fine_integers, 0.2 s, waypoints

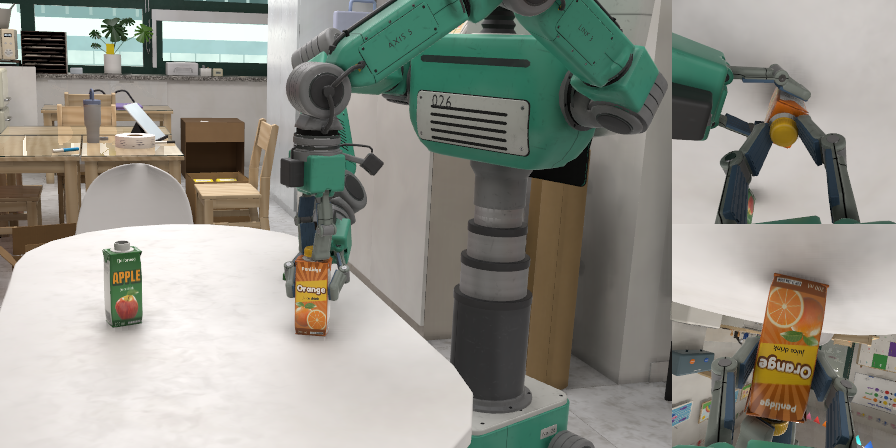R 630 235 66, 64 64 -42, -70 71 1, 46. L 627 231 122, 0 0 -100, 13 99 0, 27. Base. Camera 1261 1133 401, -58 -78 -22, -81 59 3
63047,23476,6567,-7656,18928,5021,4650,62698,23119,12221,-2061,-31339,-11,2650,0,0,0

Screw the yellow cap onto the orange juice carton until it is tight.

63071,23510,6561,-7659,18933,4982,4100,62719,23146,12221,-2079,-31337,-2,0,4,3,-1
